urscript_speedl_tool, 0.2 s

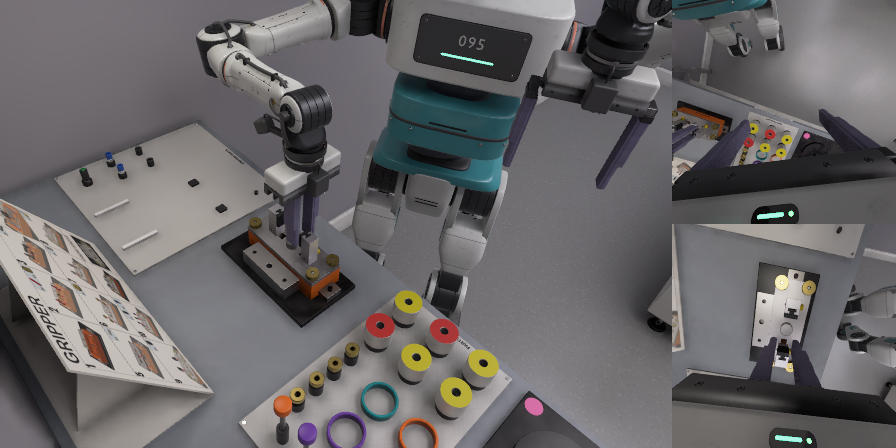R -15 651 623, -1 100 -1, 70 1 72, 28. L 367 439 585, 0 100 0, 96 0 -29, 128. Base. Camera 1613, 5 71 71, 100 -8 0

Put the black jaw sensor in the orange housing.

speedl(in_tool([0.000, -0.001, -0.077, 0.00, 0.00, 0.00]), a=5) # right
rq_move(186) # right
speedl(in_tool([0.000, 0.000, 0.000, 0.00, 0.00, 0.00]), a=5) # left
rq_move(0) # left
set_base([0.000, 0.000, 0.00])
